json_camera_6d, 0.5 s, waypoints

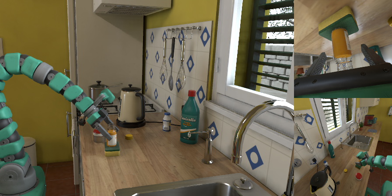R -153 158 1140, 69 73 4, 16 -21 97, 93. Camera 496, 3 -98 -22
{"arm": {"position": [-0.153, 0.158, 1.140], "rotation": [-0.711, 0.655, 0.256, 0.157, -0.207, 0.966], "gripper": 0.093}}

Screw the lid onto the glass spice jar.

{"arm": {"position": [-0.174, 0.086, 1.151], "rotation": [-0.711, 0.655, 0.255, 0.156, -0.206, 0.966], "gripper": 0.093}}
